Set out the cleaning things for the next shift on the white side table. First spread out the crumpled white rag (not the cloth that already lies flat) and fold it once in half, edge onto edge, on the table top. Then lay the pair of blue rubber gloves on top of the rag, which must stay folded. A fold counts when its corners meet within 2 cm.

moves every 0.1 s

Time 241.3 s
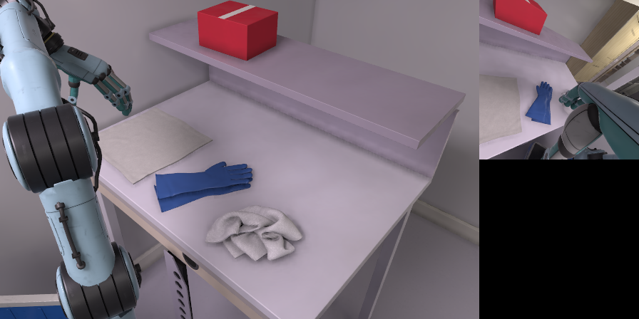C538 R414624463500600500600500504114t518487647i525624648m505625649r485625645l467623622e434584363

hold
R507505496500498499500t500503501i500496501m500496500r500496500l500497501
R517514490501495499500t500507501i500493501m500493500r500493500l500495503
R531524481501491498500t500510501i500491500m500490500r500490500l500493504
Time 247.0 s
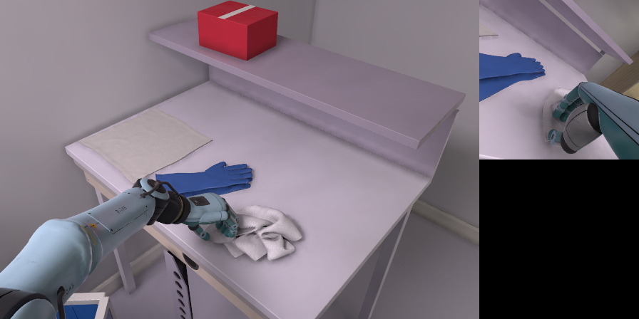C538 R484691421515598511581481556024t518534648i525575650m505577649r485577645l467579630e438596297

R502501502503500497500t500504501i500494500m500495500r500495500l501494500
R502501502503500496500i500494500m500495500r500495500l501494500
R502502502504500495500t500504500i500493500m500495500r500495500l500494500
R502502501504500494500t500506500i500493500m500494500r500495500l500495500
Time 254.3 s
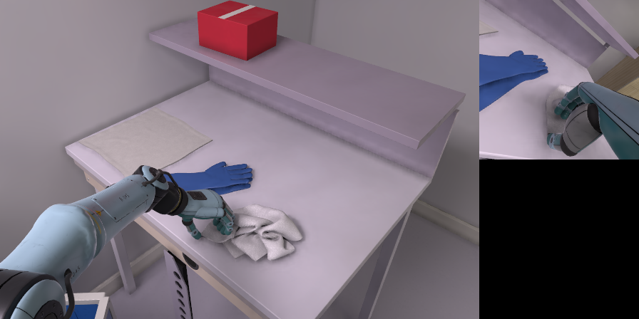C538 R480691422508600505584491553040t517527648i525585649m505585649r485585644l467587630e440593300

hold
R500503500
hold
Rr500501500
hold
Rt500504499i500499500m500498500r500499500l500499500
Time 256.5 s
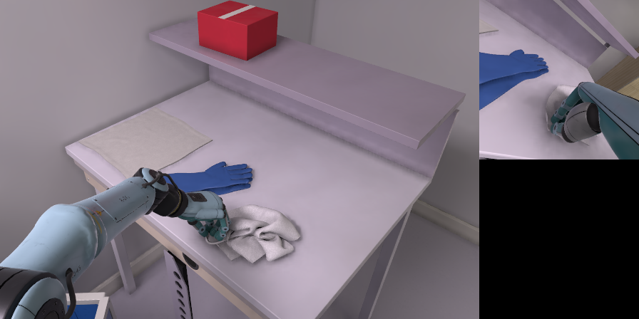C538 R480692422508600505584490553000t518548648i525561650m505563650r485566644l467563630e440593301

Rt500506500m500494500r500496500
Rt500506499r500496500
Rt501508497i499495498m500497498r500494500
Rt502514495i499492497m500496497
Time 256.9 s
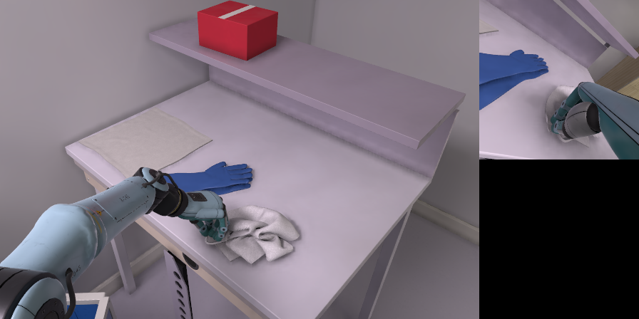C538 R480692422508600505584490553000t517550649i525560649m505559650r485560644l467560630e440593301

Rt502517494i499490496
Rm501496498
Rt503515495
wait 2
R499491500
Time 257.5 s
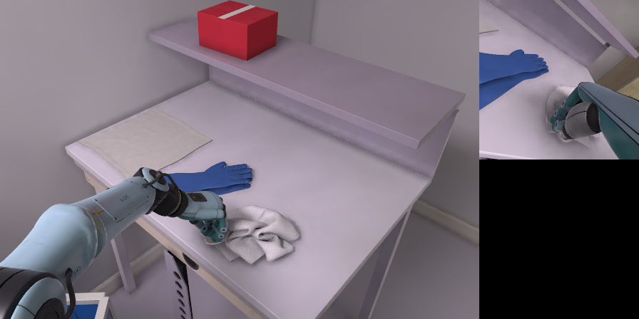C538 R480692422508600505584491553000t516552648i526560649m505558649r485557644l467560630e440593301

R499481500
R500472500
R500468500
R500468500m500496498
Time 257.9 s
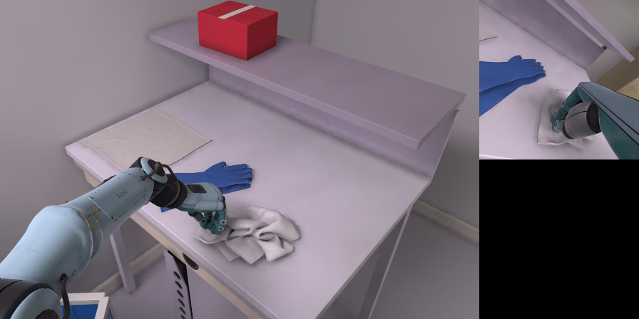C538 R480684422508600505584491553000t516552648i526560650m505559649r485557644l467560630e439594298

R500470500
R500479500
hold
Rt501499500i499500500m500502500r500504500l500504500
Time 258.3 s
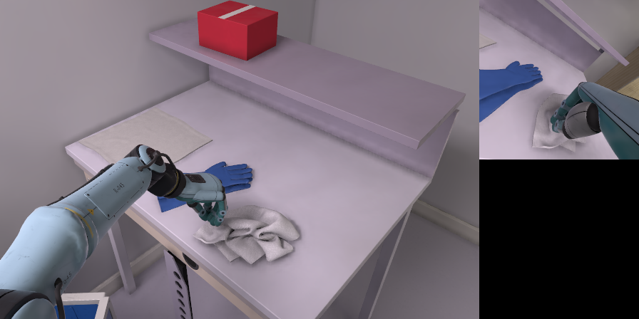C538 R480677422508600505584491553000t516552648i526560650m505559649r485557644l467560630e439594296

hold
Rt501499500i500501500m500502500
Rt501500499i500499499
Rt501501499
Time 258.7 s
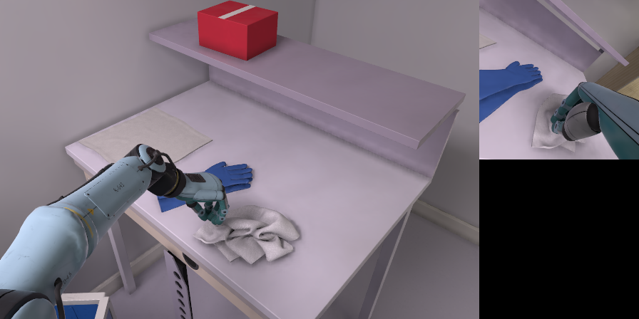C538 R480677422508600505584491553000t516550648i525562650m505561649r485561644l467564630e439594296

Rt501502499m500499500
Rt502505498i500498499
R498501500500498500500t502503499i500499500m500500499r500501501l500501500
R494504499499491499500t501494500i500507501m500508500r499509501l499508501
R491507499498485499500t501481501i501518501m500515501r500517501l498516501
R488509498497482498500t501477501i500519500m500517500r500521500l500518500
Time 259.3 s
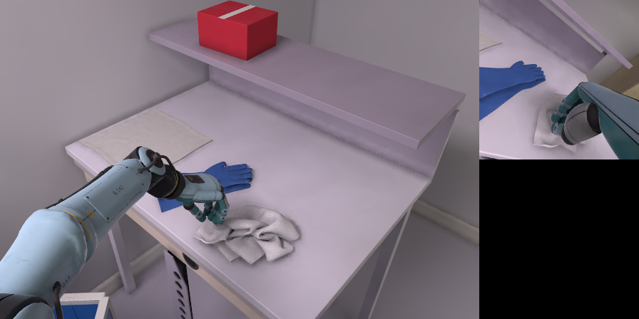C538 R479678422508600504580491559007t517544648i526569650m504568649r485570645l466572631e439595294

R488511498497482499500i499516499m500515500r501514499
R490513498498484499500m500510500r500508499l502509499
R492515499498486499500
R495516499499490499500
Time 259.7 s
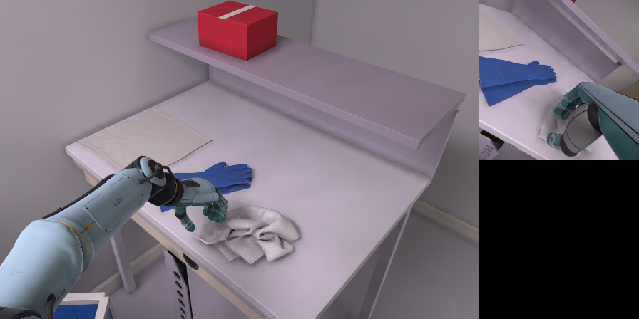C538 R475682422509600503568492573039t518527648i525585649m504584649r485585644l467587630e437596292

R497517499499493500500
R499517500
R499517500
R500517500500499500500
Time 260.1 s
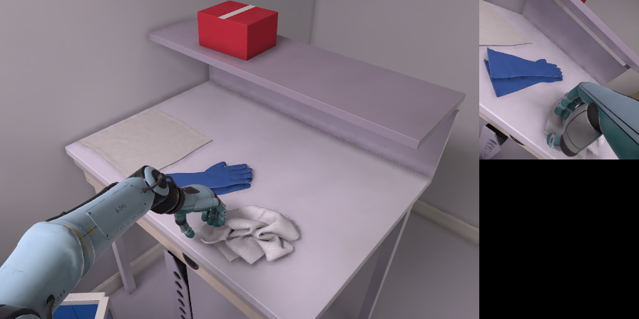C538 R475688421509600503563492577040t518527648i525585649m504584649r485586644l467588630e437595293

R500515500
R500510500
hold
hold
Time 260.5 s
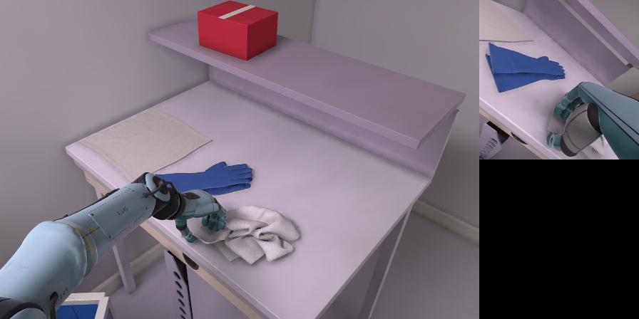C538 R475691421509600503563492577040t518527648i525585649m504584649r485586644l467588630e437595294

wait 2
R500501500
R500502500
hold
R500503500r500499501
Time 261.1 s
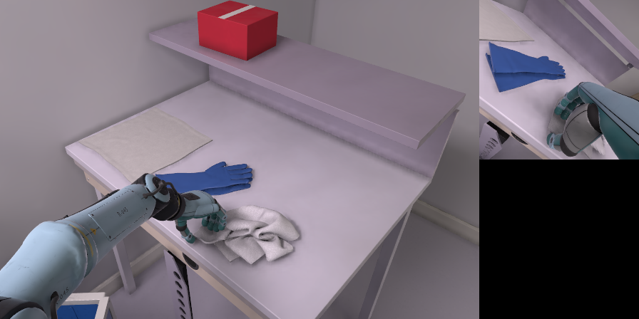C538 R475692421509600503563492577040t518527648i525585649m504584649r485586644l467588630e437595294

R500503500
hold
Rr501500500
hold
hold
R500502500
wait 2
Rt500502500i500499500m500498500r499498499l500499500
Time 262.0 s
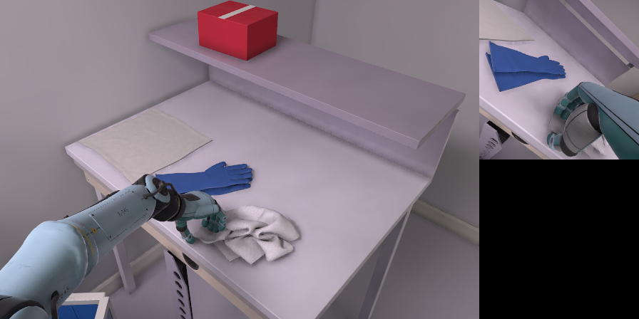C538 R475692421509600503563492577040t518527648i525585649m504584649r486585645l467588630e437595295

Rt500505500i500496500m500495500r499495500l500495500
Rt500506500i500495500m500494500r500495500
Rt500506500i500495500m500494500r500495500l500495500
Rt500506500i500495500m500494500r500494500l500495500
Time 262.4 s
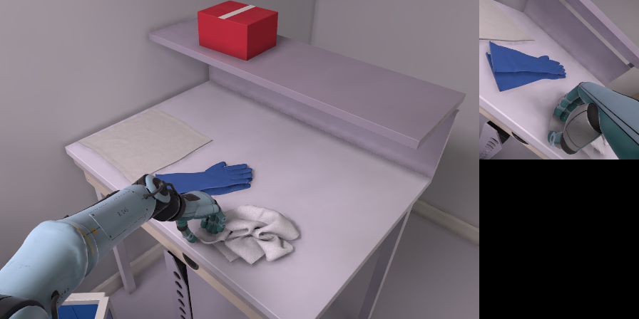C538 R475692422509600503563492577030t517531648i525580649m504578649r485580645l467583630e437595295

Rt500506500i500495500m500494500l500495500
Rt501506500i500495500m500494500r500494500l500495500
Rt501506500i500495500m500494500r500494500l500495500
Rt500506500i500495500m500494500r500494500l500495500
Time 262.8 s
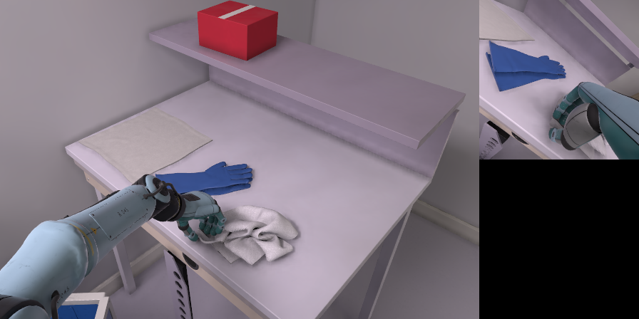C538 R475692422509600503563492577017t518538648i525574649m504570650r485573645l467576630e437595295

Rt500506500i500495500m500494500r500494500l500495500
Rt500506500i500494500m500494500r500494499l500495500
R500502500t500506500i500494500m500494500r500494499l500495500
Rt500506499i500494499m500493499r500494500l500495500
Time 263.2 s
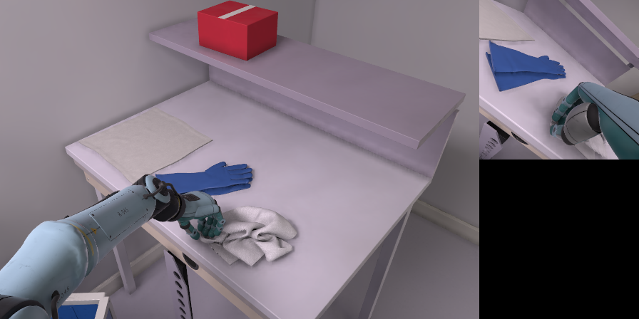C538 R475692422509600503563492577004t518544649i525567650m504564650r485566645l467569630e437595295

Rt500507499i500494499m500493499r500495500l500495500
Rt500508499i500494500r500495500l500495500
R500502499t500503499i500494500r500494500l500495500
Ri500492499m501498499l500495500
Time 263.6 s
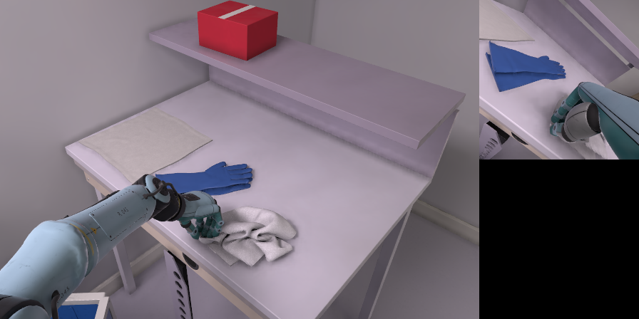C538 R475692422509600503563492577000t518544650i525563650m504560650r485560645l467563630e437595295

Rt500511497i500495498m501496498
Rt501517495i499494497m501495497
Rt501522494i499491497m501494497
hold
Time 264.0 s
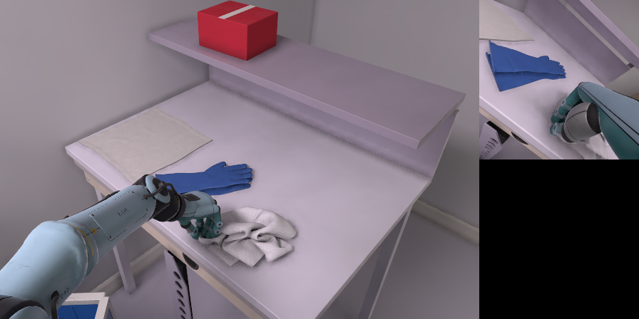C538 R475692422509600503563492577000t518545649i525563650m505560650r485558645l467560630e437595295

hold
Ri499490496m500493497
hold
hold
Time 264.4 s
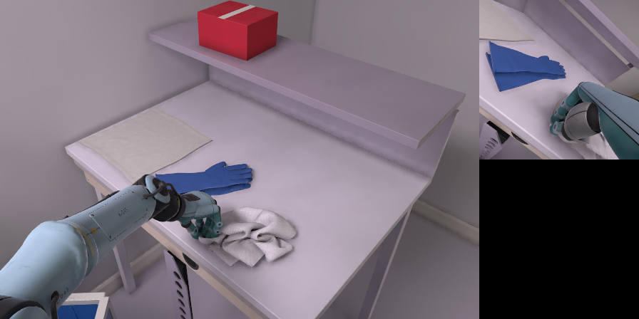C538 R475692422509600503563492577000t518546650i525563650m505560651r485557645l467560630e437595295

Rt501519493
R500498500
R500489499500500501500
R500479499501500502500
R501470500501500503500
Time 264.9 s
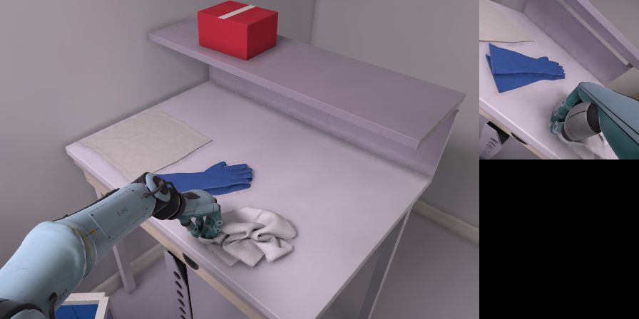C538 R475690421509600503563492577000t518547649i525563650m504560650r485557645l467560630e436596293

R501467500502500503500
R501467500502499503500
R500473500501499503500
R500483500
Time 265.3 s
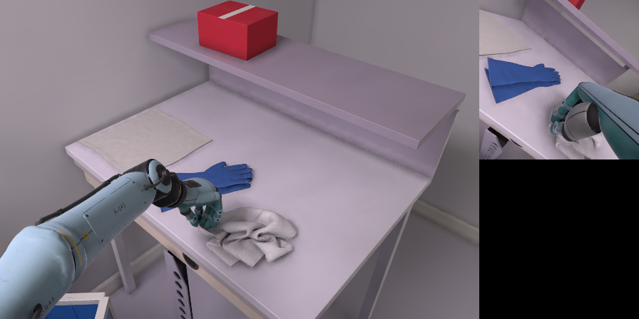C538 R475680421505600505563493577000t518547649i525563650m504560650r485557645l467560630e433596290

hold
R500497500
hold
hold
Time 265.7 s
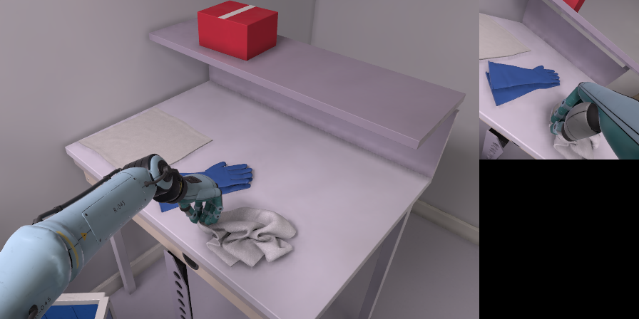C538 R475678421504600505563493578000t518547649i525563650m504560650r485557645l467560630e433596289

hold
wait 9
R502486496
R505470492
R507451488
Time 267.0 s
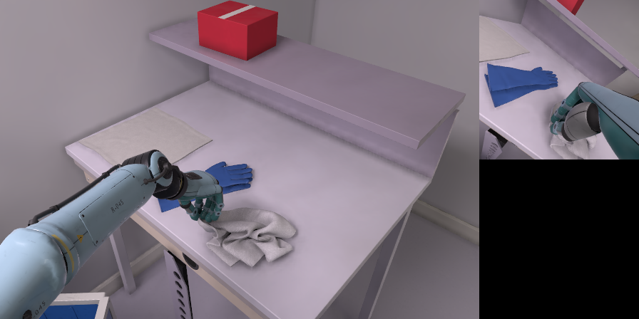C538 R476673420504600505563493578000t518547649i525563650m504560650r485557645l467560630e431597288

R509440485
R510431483
R510428481
R511427480500501500500
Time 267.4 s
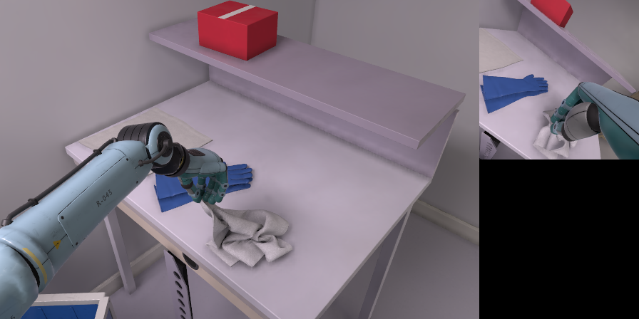C538 R479652415504600506563493578000t518547649i525563650m504560650r485557645l467560630e425599283

R511427479
R513428477
R515429474499501500500
R517431471
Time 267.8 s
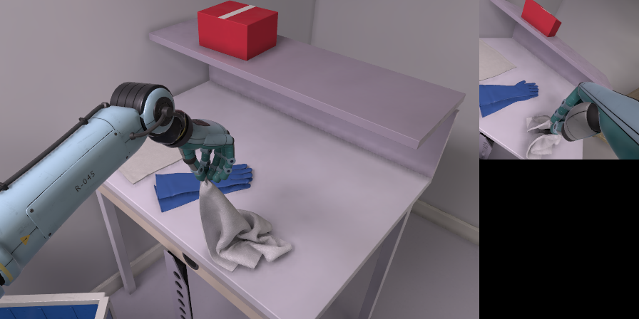C538 R483629407504600506564493577000t518547649i525563650m504559650r485557645l467560630e416600284

R519433467499502500500
R521435464499502500500
R522437462499502500500
R523439461499502500500
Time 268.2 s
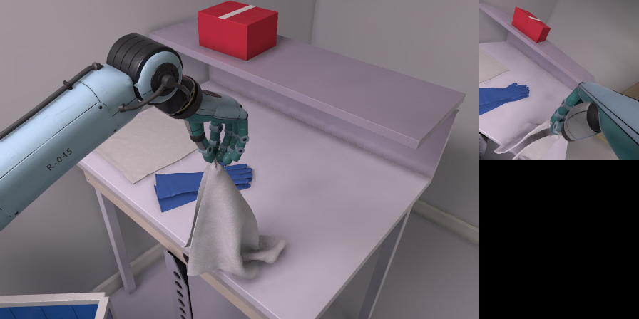C538 R489609396504600505565494576000t518547649i525563650m504559650r485557645l467560630e402599295

R523441460499503500500
R523442460499503500500
R523443461499503500500
R521449465
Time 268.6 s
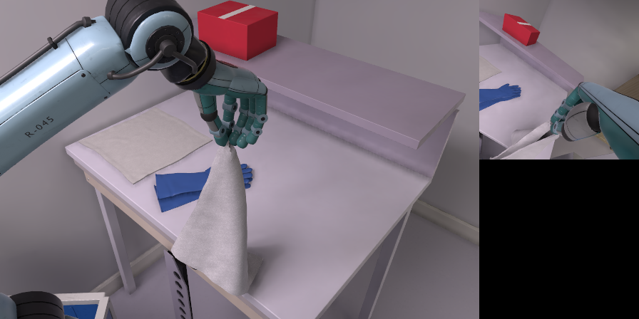C538 R496591384504600506567493574000t518547649i525563650m504559650r485557645l467560630e393595316

R518457471498502500500
R512472480
R507485489
hold
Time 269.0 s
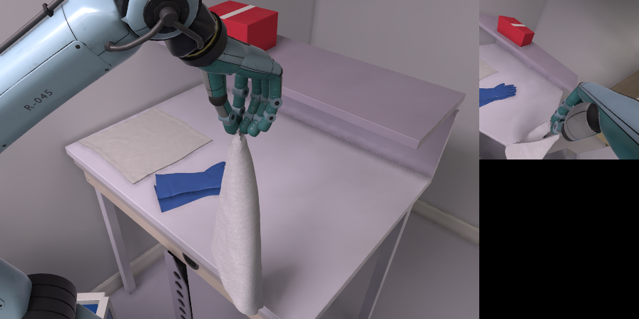C538 R499582378504600504568494573000t518548649i525563650m504559650r485557645l467560630e395592330

hold
hold
hold
hold
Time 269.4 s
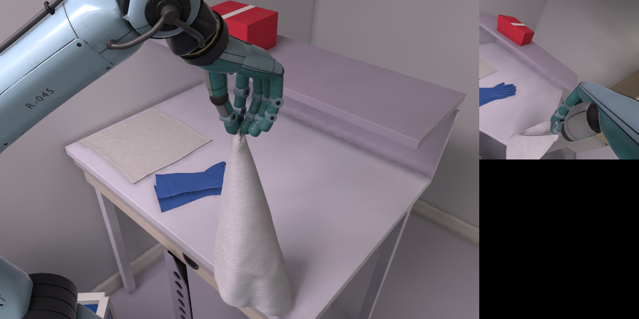C538 R499582377504600504568495573000t518548649i525563650m504559650r485557645l467560630e396592330

hold
hold
hold
hold
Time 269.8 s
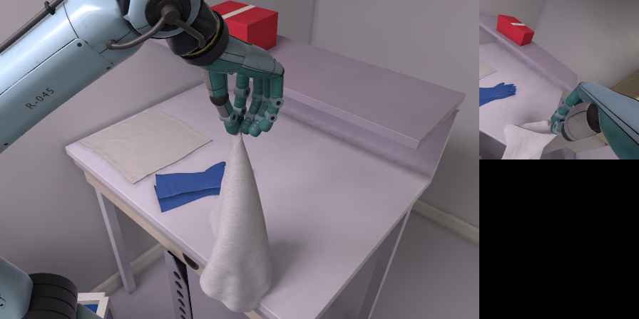C538 R499582377504600504568495573000t518548649i525563650m504559650r485557645l467560630e396592330

hold
hold
hold
hold
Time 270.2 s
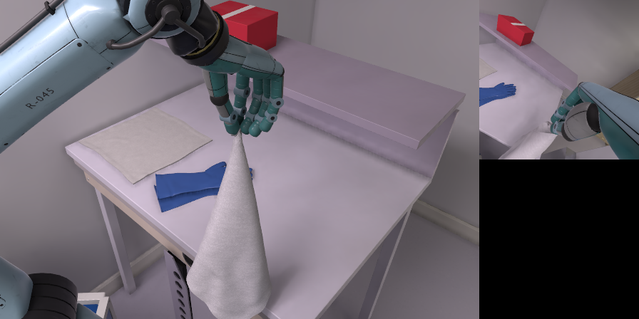C538 R500582377504600504568495573000t518548649i525563650m504559650r485557645l467560630e396592330

hold
hold
hold
hold
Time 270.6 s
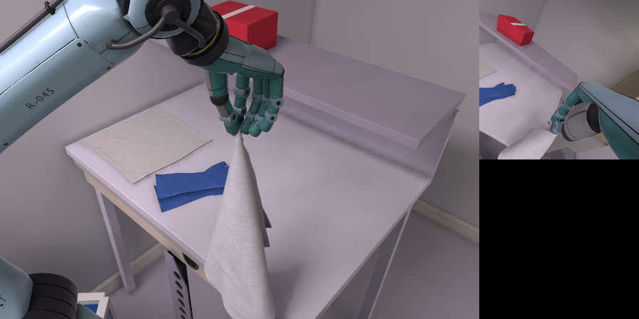C538 R500582377504600504568495573000t518548649i525563650m504559650r485557645l467560630e396592330

hold
hold
hold
hold
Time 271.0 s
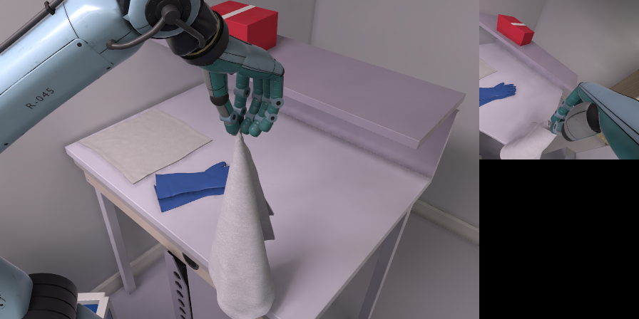C538 R500582377504600504568495573000t518548649i525563650m504559650r485557645l467560630e396592330

hold
hold
hold
hold
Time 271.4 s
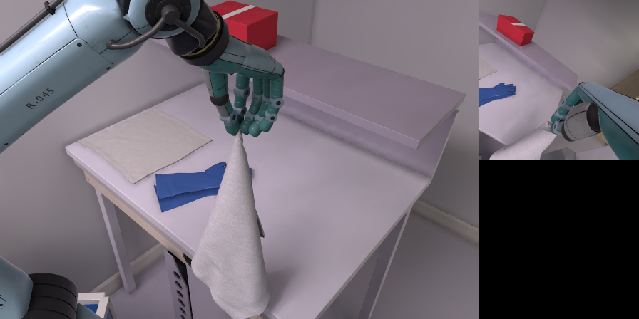C538 R500582377504600504568495573000t518548649i525563650m504559650r485557645l467560630e396592330

hold
hold
hold
hold
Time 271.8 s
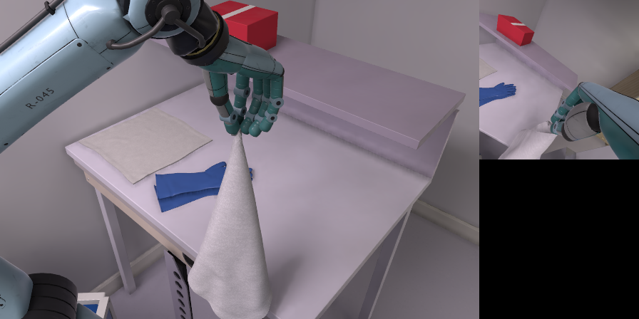C538 R500582377504600504568495573000t518548649i525563650m504559650r485557645l467560630e396592330

hold
hold
hold
hold
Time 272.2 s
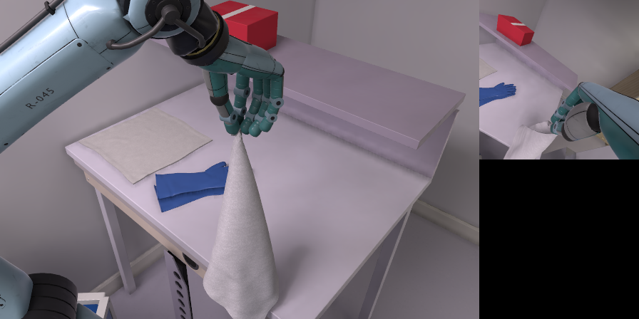C538 R500582377504600504568495573000t518548649i525563650m504559650r485557645l467560630e396592330

hold
hold
hold
hold
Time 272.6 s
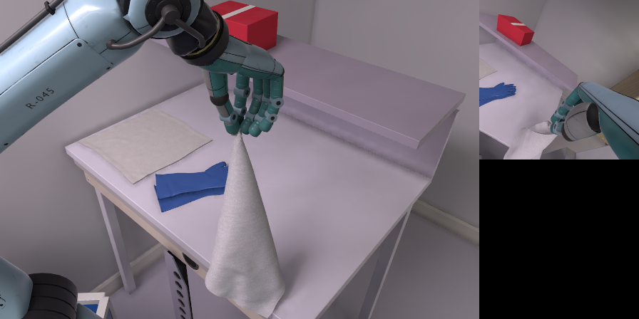C538 R500582377504600504568495573000t518548649i525563650m504559650r485557645l467560630e396592330

hold
hold
hold
hold
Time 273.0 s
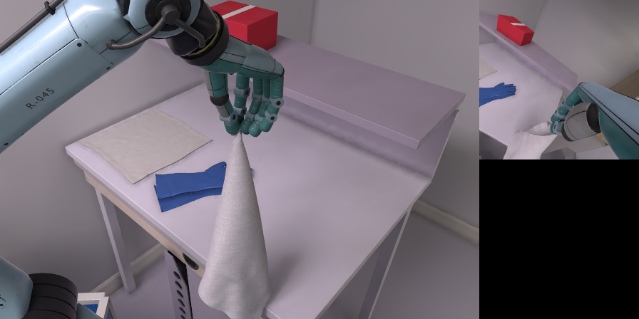C538 R500582377504600504568495573000t518548649i525563650m504559650r485557645l467560630e396592330

hold
hold
hold
hold
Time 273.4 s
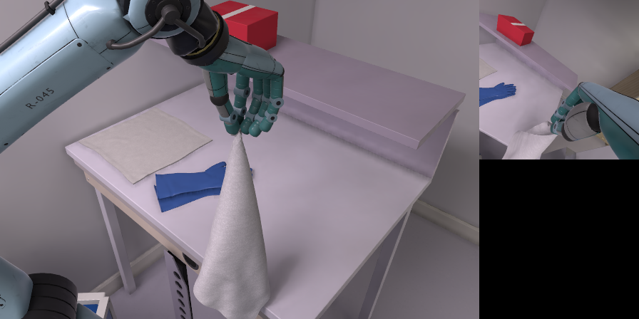C538 R500582377504600504568495573000t518548649i525563650m504559650r485557645l467560630e396592330

hold
hold
hold
hold
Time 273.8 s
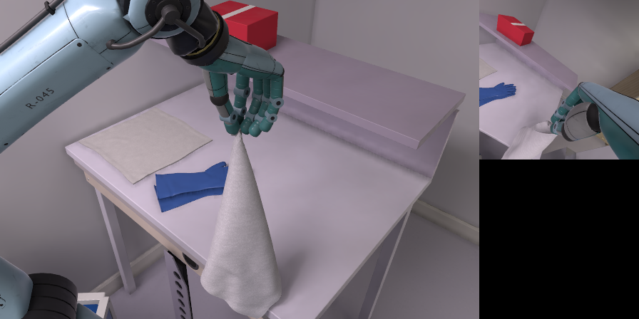C538 R500582377504600504568495573000t518548649i525563650m504559650r485557645l467560630e396592330

hold
hold
hold
hold
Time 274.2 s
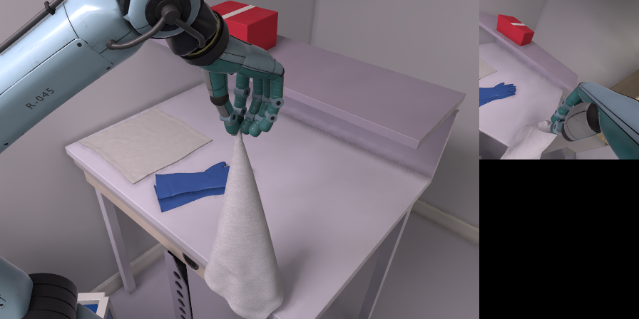C538 R500582377504600504568495573000t518548649i525563650m504559650r485557645l467560630e396592330

hold
hold
hold
hold
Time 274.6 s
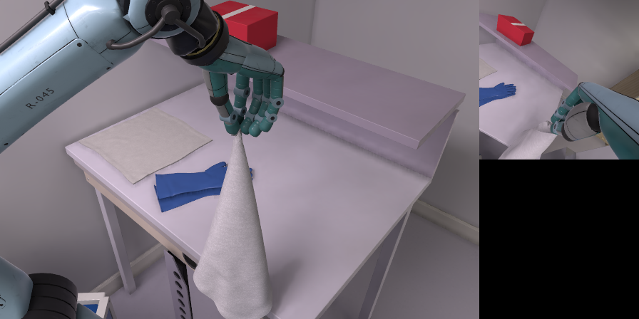C538 R500582377504600504568495573000t518548649i525563650m504559650r485557645l467560630e396592330

hold
hold
hold
hold
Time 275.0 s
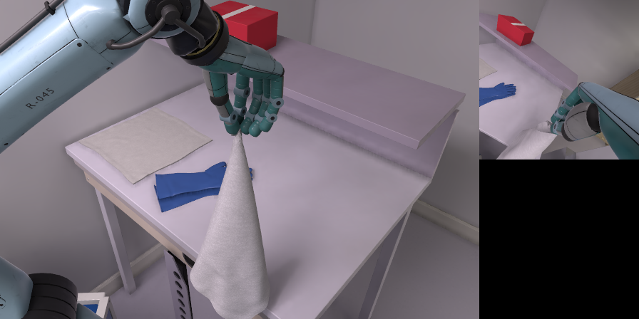C538 R500582377504600504568495573000t518548649i525563650m504559650r485557645l467560630e396592330

hold
hold
hold
hold
